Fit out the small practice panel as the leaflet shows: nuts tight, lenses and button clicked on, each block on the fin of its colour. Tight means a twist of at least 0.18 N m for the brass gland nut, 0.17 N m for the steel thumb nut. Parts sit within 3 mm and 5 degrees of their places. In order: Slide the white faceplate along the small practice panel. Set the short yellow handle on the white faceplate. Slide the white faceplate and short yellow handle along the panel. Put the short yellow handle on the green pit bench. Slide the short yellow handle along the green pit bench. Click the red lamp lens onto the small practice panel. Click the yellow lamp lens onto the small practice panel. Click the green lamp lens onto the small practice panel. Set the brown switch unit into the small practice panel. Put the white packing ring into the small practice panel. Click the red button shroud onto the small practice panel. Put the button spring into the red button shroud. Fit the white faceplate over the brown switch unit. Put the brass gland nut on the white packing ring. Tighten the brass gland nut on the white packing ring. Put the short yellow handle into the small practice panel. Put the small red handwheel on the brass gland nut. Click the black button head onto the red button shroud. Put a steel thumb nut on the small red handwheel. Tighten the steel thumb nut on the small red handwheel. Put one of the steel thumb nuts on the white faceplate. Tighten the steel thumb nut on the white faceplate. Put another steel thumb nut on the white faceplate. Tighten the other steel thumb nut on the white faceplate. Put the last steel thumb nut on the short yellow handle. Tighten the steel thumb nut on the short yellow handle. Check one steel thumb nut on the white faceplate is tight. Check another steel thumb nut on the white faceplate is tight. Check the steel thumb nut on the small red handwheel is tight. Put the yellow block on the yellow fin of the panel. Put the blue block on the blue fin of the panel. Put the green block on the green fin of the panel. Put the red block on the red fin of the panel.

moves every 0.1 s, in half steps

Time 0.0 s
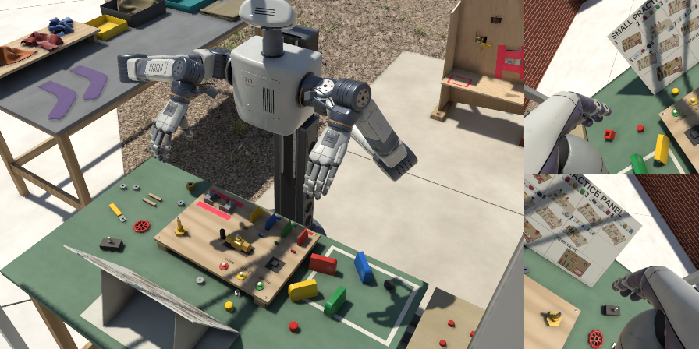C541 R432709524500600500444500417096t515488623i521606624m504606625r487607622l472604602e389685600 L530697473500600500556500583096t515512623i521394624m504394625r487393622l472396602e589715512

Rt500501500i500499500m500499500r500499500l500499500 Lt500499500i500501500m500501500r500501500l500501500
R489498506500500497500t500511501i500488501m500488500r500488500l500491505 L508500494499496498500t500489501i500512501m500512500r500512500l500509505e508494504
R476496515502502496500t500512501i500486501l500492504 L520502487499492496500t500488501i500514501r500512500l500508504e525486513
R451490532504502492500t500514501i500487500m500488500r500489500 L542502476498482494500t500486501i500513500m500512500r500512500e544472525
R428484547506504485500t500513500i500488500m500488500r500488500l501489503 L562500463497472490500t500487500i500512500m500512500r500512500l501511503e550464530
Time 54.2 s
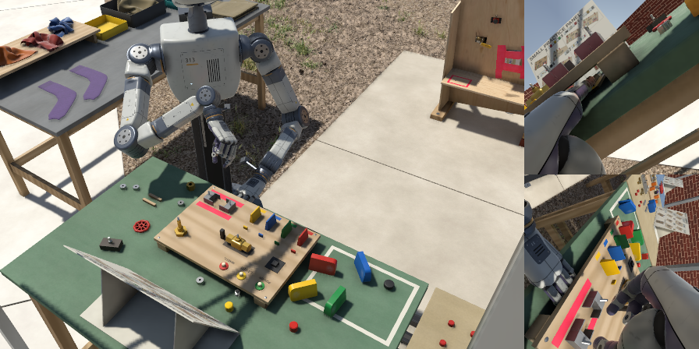C541 R457754562470585456582500443016t515525624i515569625m506543574r490540566l479539559e378747583 L469808553469583454546555569096t517531614i527352592m504347603r482355597l462377585e527783667

L480506470i500500499
L481504472i500503504m499501500r500501501
L483502475i499505506r501502502
L488502481m501501502r501503504
L492504486m501502504r502504505
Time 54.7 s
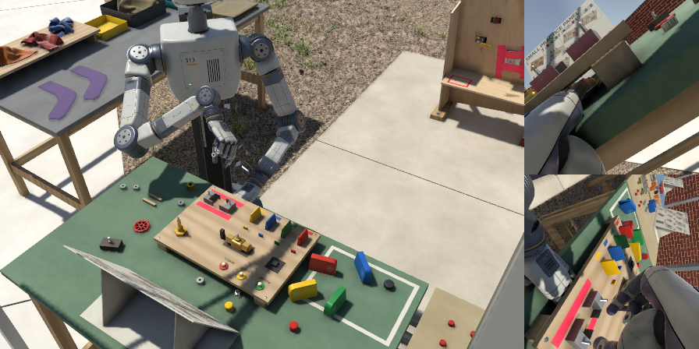C541 R457754562470585456582500443016t515525625i515569625m506543574r490540566l479539559e378747583 L465808547469583454546555569096t517531614i527356595m504346601r482355597l462377585e523784661

L497504492i500502503m502505506r502505506
Li500503504m502504505r502505506
Li500503504
Lt503498501i500503504m500502502r500503504
Lt505499501i500503503m499499498r499503503
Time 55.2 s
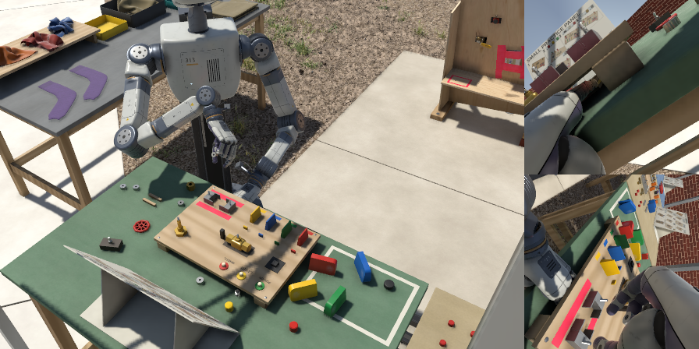C541 R457754562470585456582500443016t515525625i515569625m506543574r490540566l479539559e378747583 L465807547469583453546556569096t519530614i527357598m505348604r483356599l462377585e522784660

L502506503i499501500m499495493r498501501
L508506511t505500500i500495493m498496493r497495494
L518506524t502500500i500495494e508502527
L530502540t496501500i501495494m499498497r498495493e520500543
L536498553t494502499i501496493m500499500r499496493e530494553
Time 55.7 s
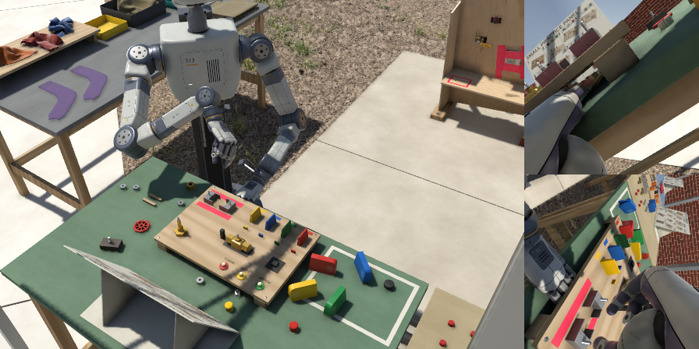C541 R457754561470585457582500443016t515525625i515569625m506543574r490540566l479539559e378747583 L469808552469584455546554570096t521528616i527353592m503344598r480351593l462377585e524784665

L539496558i501498496m502505507r501496493e540488555
L537498555t498504497i500500501m502505506r502499499e541486554
L533500550t499502499m501502503r501501501e539484548
L526502541i500502503m500499499r500502502e532484539
L519502528i500504504r500504504e522488526
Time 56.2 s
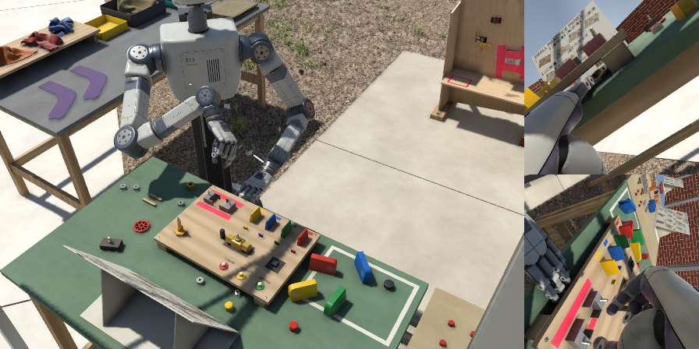C541 R457754561470585456582500443016t515525624i515569625m506543574r490540566l479539559e378747583 L477808565469584455546555570096t518528616i527354594m505347603r482352594l462377585e533781678

L512502516r500503504e514492515
Li500502502e506496505
L498498497495500504500
L492496493487500510500
L490498487484500509500
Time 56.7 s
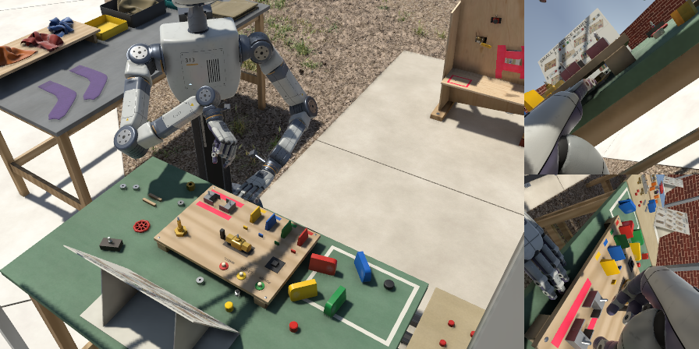C541 R457754562470585456582500443016t515525624i515569625m506543574r490540566l479539559e378747583 L477807565466580451544560567096t518527616i527357597m505347602r482355597l462377585e536779679

L489502483489500506500
L489502486502500499500
L496502498514500492500
L504500505517500489500
L505500506
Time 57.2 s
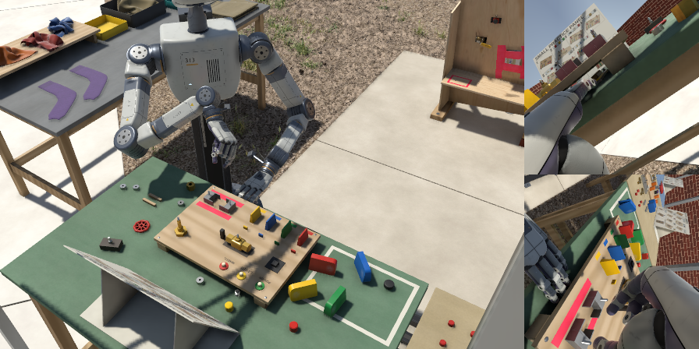C541 R457754562470585456582500443016t515525625i515569625m506543574r490540566l479539559e378747583 L476808563469584455546555570096t518528616i527357597m505347602r482355597l462377585e534781677

L505500506
L506502508
L511500514
L515500524
L519498528
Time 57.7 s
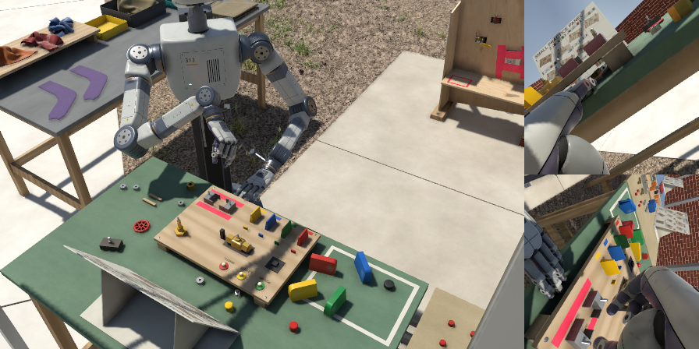C541 R457754561470585456582500443016t515525625i515569625m506543574r490540566l479539559e378747584 L479808567469584455546554570096t518528616i527357597m505347602r482355597l462377585e536780680

L520500530
L517500525
L511502517
L504500509
hold
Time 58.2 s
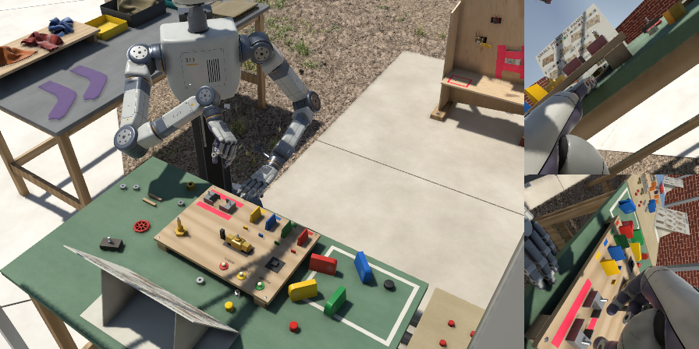C541 R457754562470585456582500443016t515525625i515569625m506543574r490540566l479539559e378747583 L481808572469584455546555570096t518528616i527357597m505347602r482355597l462377585e540777685

L499500498495500504500
L495496494486502508500
L505496496486500508500
L518494507
L539492515503500500500
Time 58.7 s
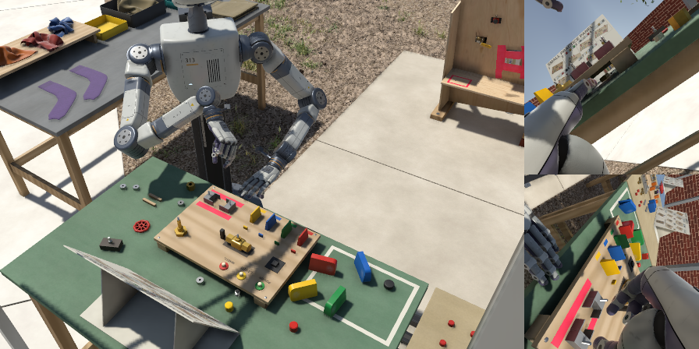C541 R457754561470585456582500443016t515525625i515569625m506543574r490540566l479539559e378747584 L483807572466579449544561566096t518528616i527357597m505347602r482355597l462377585e546772684

L563488517508500497500
L582486508508500494500
L584488499506500495500
L571492491505500496500
L550494493503500498500
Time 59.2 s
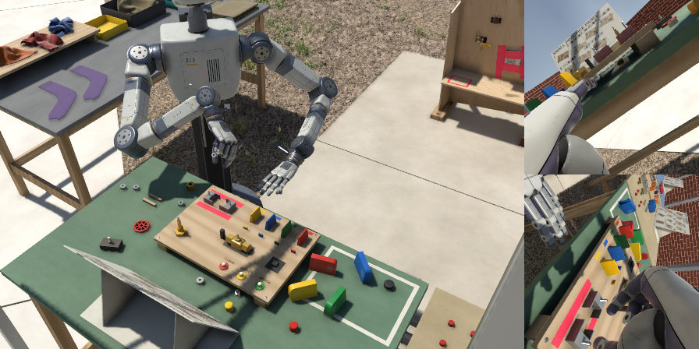C541 R457754561470585456582500443016t515525625i515569625m506543574r490540566l479539559e378747583 L501804573468583454546556569096t518528616i527357597m505347602r482355597l462377585e556761685

L529496495503500498500
hold
hold
hold
L500500500
L498500501
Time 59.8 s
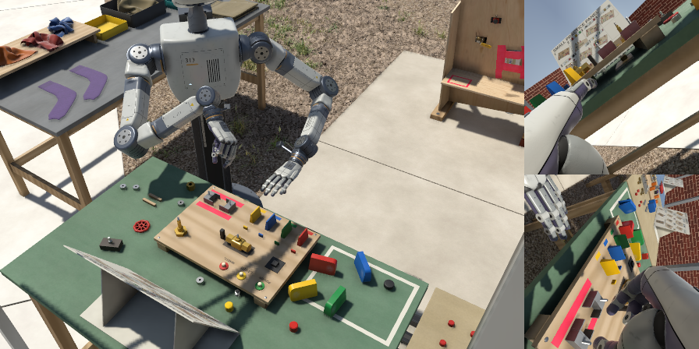C541 R457754561470585456582500443016t515525625i515569625m506543574r490540566l479539559e378747584 L504804572469584455546555570096t518529616i527357597m505347602r482355597l462377585e557760685

L487504502498500501500
L469508506495502504500
L444512510492502506500
L424514512490502507500
L415514504490502507500
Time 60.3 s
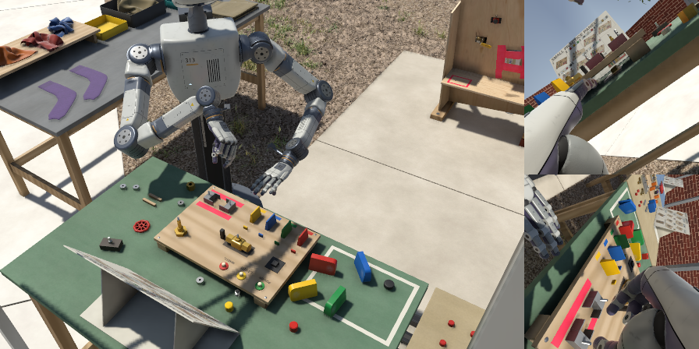C541 R457754562470585456582500443016t515525625i515569625m506543574r490540566l479539559e378747583 L492806574465580451545560566096t518529616i527357597m505347602r482355597l462377585e552766687

L419514489492502506500
L430510460
L440504435
L445500421
L446502423
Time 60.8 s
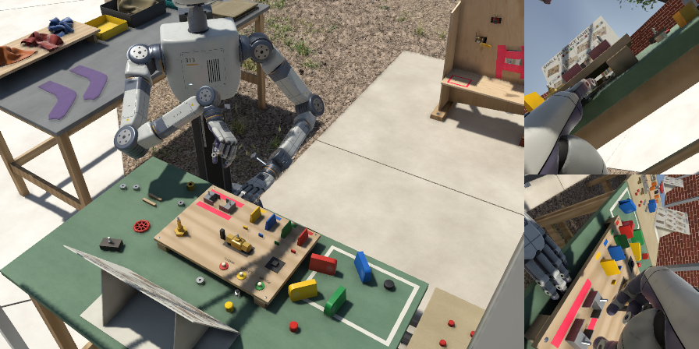C541 R457754561470585456582500443016t515525624i515569625m506543574r490540566l479539559e378747583 L475808561463578449544563564096t518529616i527357597m505347602r482355597l462377585e542775675

L448502429
L453500435
L467500453
L477500470502500499500
L494500492511502492500
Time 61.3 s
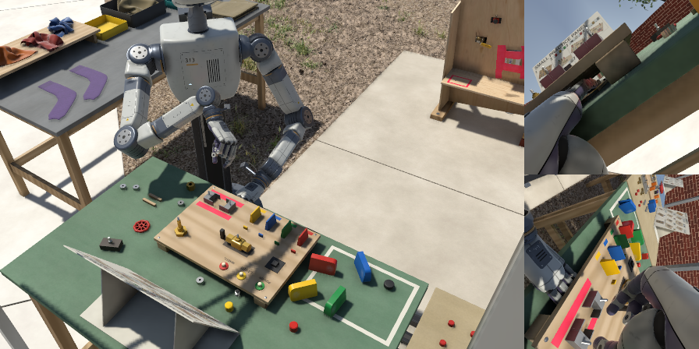C541 R457754561470585456582500443016t515525625i515569625m506543574r490540566l479539559e378747583 L466808549463579450545562565096t518529616i527357597m505347602r482355597l462377585e530781662

L504502505519502485500m499499499
L510504507518498487500
L508504504r501501501
L508506507i499503503m499502502r501503503
L512506513i498505506m499504504r501504504
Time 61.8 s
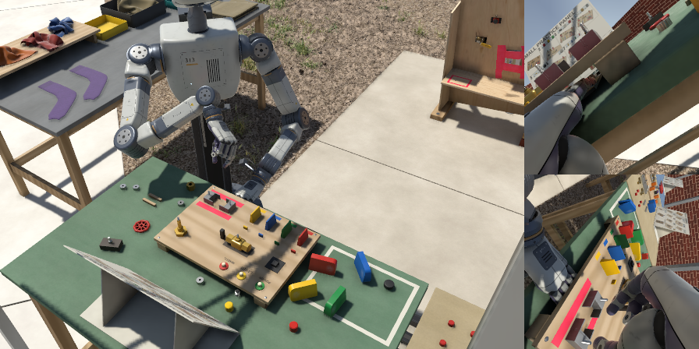C541 R457754562470585456582500443016t515525625i515569625m506543574r490540566l479539559e378747584 L468808551469585457548553569096t518529616i527355595m504346600r483354596l462377585e527782662

L517508525i498506507m499505505r500505505
L524508535i498507508m499505506r500506506
L526510541i499507508m500505506r500506507
L527510542i499507508
L525512543i500506507m502503504r502504505
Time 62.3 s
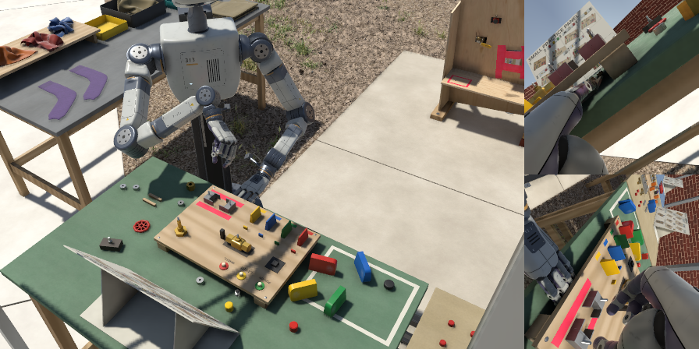C541 R457754562470585456582500443016t515525624i515569625m506543574r490540566l479539559e378747584 L473807559469584456548554569096t518529616i526358598m504348604r482357599l462377585e533781670

L528512544504498499500i501505505m502502502r502503504
L529512545i502501500m503500500r503502502
L529512545i502496494m502499499r502501501
L527510542i500496494m500499498r501501500
L525508536i498498497m498500499r499501501
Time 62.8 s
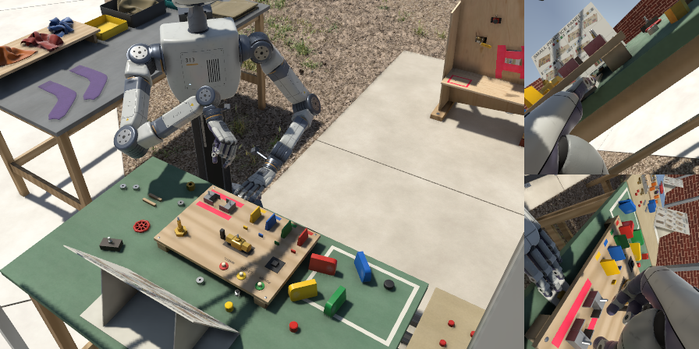C541 R457754562470585456582500443016t515525625i515569625m506543574r490540566l479539559e378747583 L480808569469584456547554570096t518529616i528354593m506345600r484354596l462377585e540777680

L519506525i498501502m496499498r497503503
L513504518i499503504m496502502r496505505
L506504508i500504505m496504505r496507507
L502504503500500500500i500505506m500503504r497508508
L495504496492500506500i501506507m502503504r498508509
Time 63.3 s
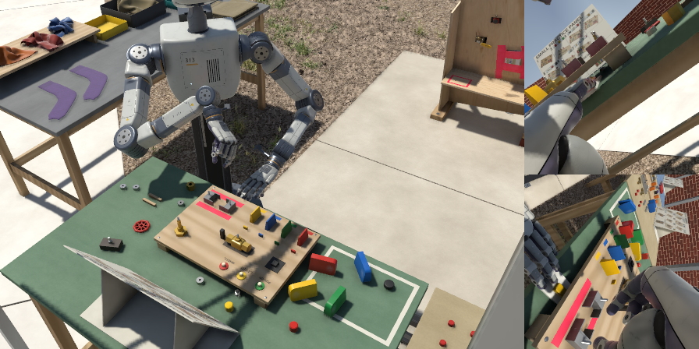C541 R457754562470585456582500443016t515525625i515569625m506543574r490540566l479539559e378747583 L482807572469584455547555569096t518529615i526357597m502347602r480356598l462377585e543775683

L490502490482502513500i502506507m505503503r500506508
L505504496486500511500m504501501r503504506e561448468
L528500507495496504500i502501501m501498499r506500500
L546494518504498499500i500496496m499498498r507495493
L562490518508500497500i499493492r506494493e544450512
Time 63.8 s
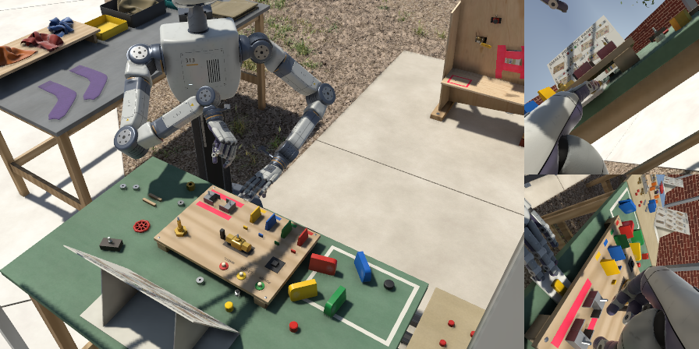C541 R457754562470585456582500443016t515525625i515569625m506543574r490540566l479539559e378748583 L486807573465579450544561566096t518529615i528358599m505347603r487359602l462377585e554765680

L579488505508500494500i498496495r502495494e527466522
L582490493508500497500m499499499r496495494e503494528
L582492486505500496500i500498497r494496495e499500518
L576496485503500498500
L560496490503500498500r498500499
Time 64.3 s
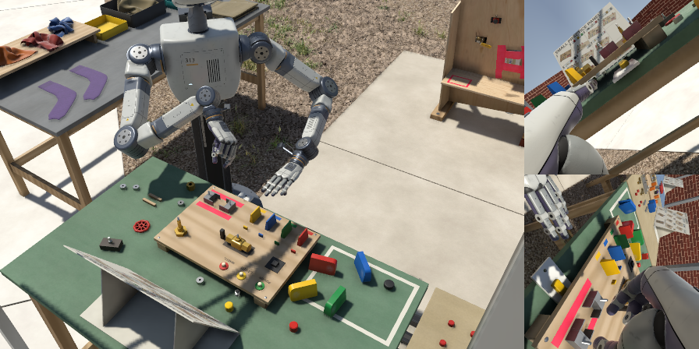C541 R457754562470585456582500443016t515525625i515569625m506543574r490540566l479539559e378748583 L506804571468582453546557568096t517529615i527356597m504346602r483352594l462377585e557761685

L541498491
L522498496502500499500r500502503
hold
hold
hold
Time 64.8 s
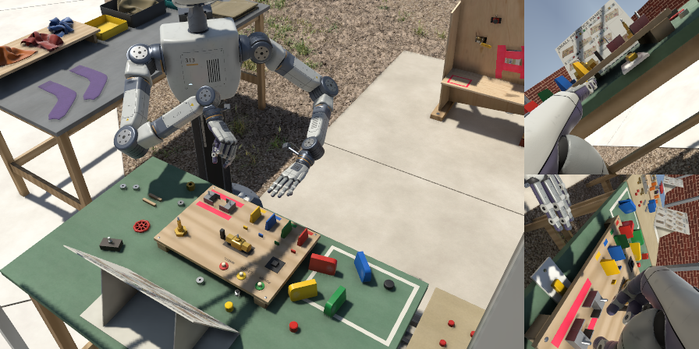C541 R457754561470585456582500443016t515525625i515569625m506543574r490540566l479539559e378747583 L510804570468583454546556569096t517529615i527356597m504346602r482355597l462377585e557761685

R512512499500498500500t500499500i500501500 L512502493500502500500r500499499
R528526497500496500500 L528504481500504500500
R546548495500492500500 L552504466502506499500
R558566491502490499500 L569502455502508499500
R559582485502490499500 L573498454500508500500r500500499
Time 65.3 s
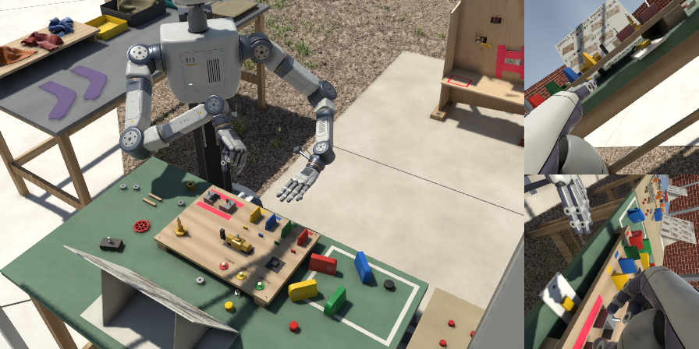C541 R466764560472585456585501448018t515524625i515570625m506544574r490540566l479539559e382750585 L520805563466583456550555567096t517529615i527356597m504346602r482354596l462377585e555763680

R550590480500492497500 L569498458499508498500
R535588476 L551500468499506498500r500499498
R519582475 L534500482500504500500r499497496
R506562478 L515500494r499496495e503494488
R496540485 L506500498
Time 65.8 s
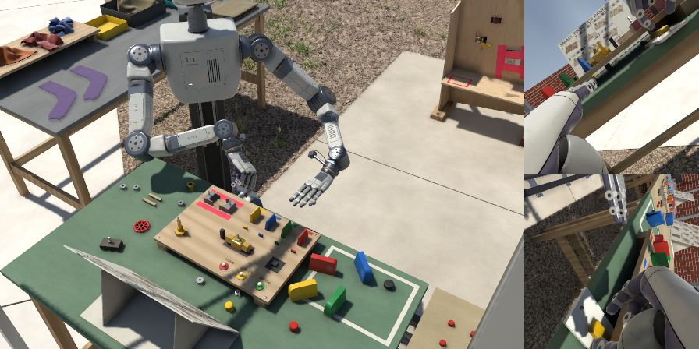C541 R472783554474585455587500450018t515524624i515570625m506544574r490540566l479539559e384757590 L530805558464583457552555565096t517529615i527356596m504346602r482354596l462377585e554764672

R495518494 Lr500498498
hold
Lr500501501
R499500498 Lr500502502
hold
R498504494
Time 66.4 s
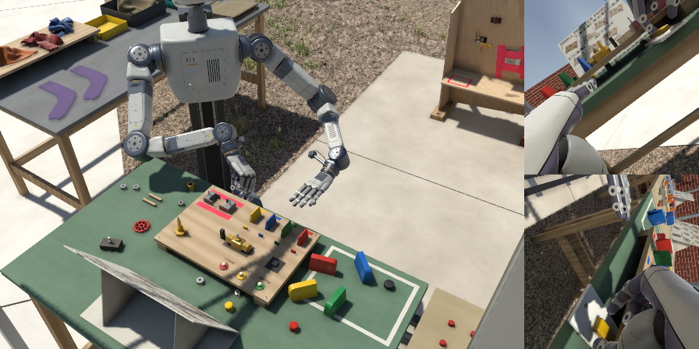C541 R472785554475585455587499450018t515524625i515570625m506544574r490540566l479539559e382758590 L530805558465583457552555565096t517529615i527356596m504346602r482355597l462377585e554764671

R496510485501500502500
R494514479
R494514479
R496510488
R496506495
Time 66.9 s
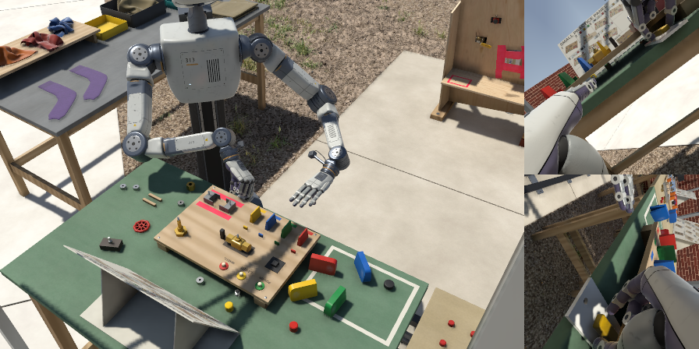C541 R471788550474586455587500450017t515524625i515570625m506544574r490540566l479539559e381758590 L530805558465583457552555565096t517529615i527356596m504346602r482355597l462377585e554764671

R499504498
hold
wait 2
Rt500506500i500496500
hold
Ri500495500
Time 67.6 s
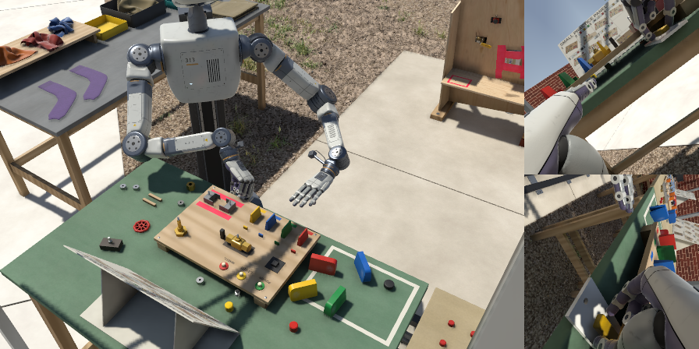C541 R471788550474585455587500450014t515526625i515568626m506543574r490540566l479539559e381758590 L530805558465583457552555565096t517529615i527356596m504346602r482355597l462377585e554764671

Rt500500499i500494500
Ri500494500
Ri501493500
Ri501493499
Rt500499500i501493499
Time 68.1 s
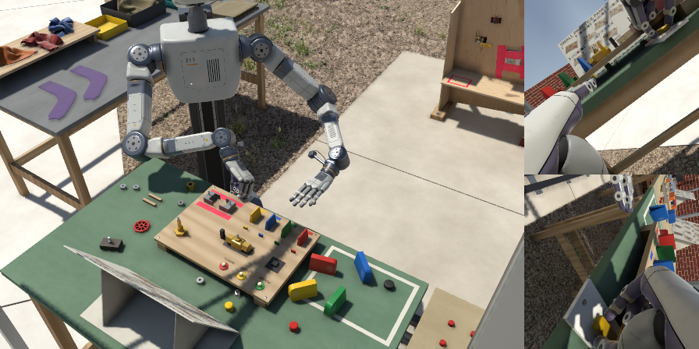C541 R471788550474585455587500450011t515526624i515561626m506544574r490540566l479539559e381758590 L530805558465583457552555565096t517529615i527355596m504346602r482355597l462377585e554764671

R498504501i501493500
R500504503
R503504508i501494500
R507504512500504500500t501502500i501496499e509498498
R508504514t501507499i501493497m500500499r500500499l500500499e512500499 Li500499498
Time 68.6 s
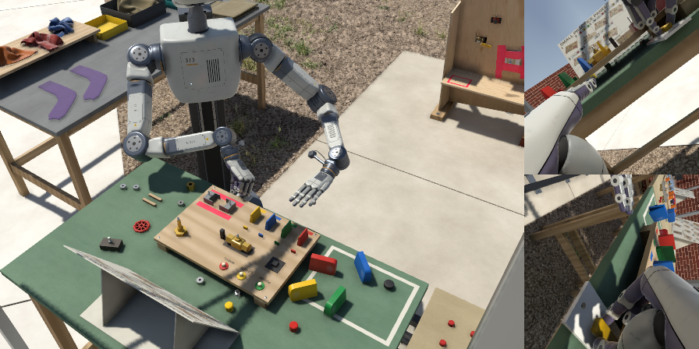C541 R471788551474585455586499449010t515525624i516555626m506544574r490540566l479539559e382758590 L530805558465583457552555565096t517529615i527355596m504346602r482355597l462377585e554764671

R511504514501504502500t501512498i502490496m501500497r500500497l500500497
R508504511t501513497i502489495
R507504510t501513497i502488496m500500497r500500497l501501497 Li500497496
Rm500500497r500500497l501501498
Rm500500497l501501498
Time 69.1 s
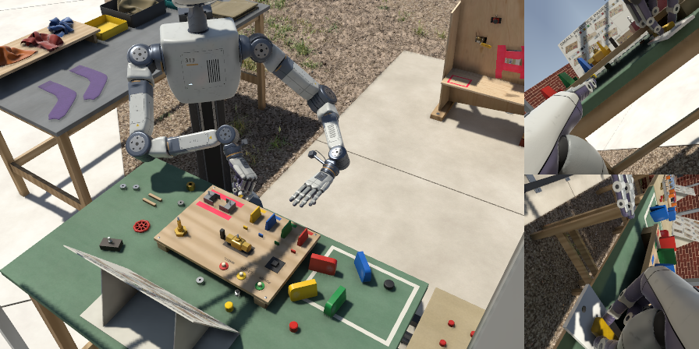C541 R473788553473585456585500448008t515526624i516554626m506544569r490540561l479540555e384758591 L530805558465583457552555565096t517530615i527355596m504346602r482355597l462377585e554764672

Rm500500497r500500497l500500498 Li500499498
hold
Rm500500497r500501497l500500498
Rt501510498i501491497m500500498
Rt500503499i500497499m500500501r500500501l501500500 Li501497496
R501502502t500499500i500501500l500500501
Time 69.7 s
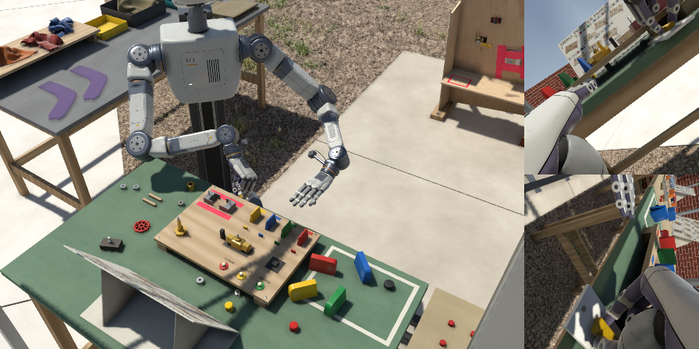C541 R473788553473585456585500448008t515526624i516554626m506544566r490541558l479540552e384758591 L530805558465583457552555565096t517530615i527357597m504346602r482355597l462377585e554764672

R500500500t500497500i500503500
R500498500t500496500i499505500
R498498497t501492500i499517499m500500502r500500502l501499502
R496498491t501495500r500500504l501498503
R492500486t500501500i499509500m500500502
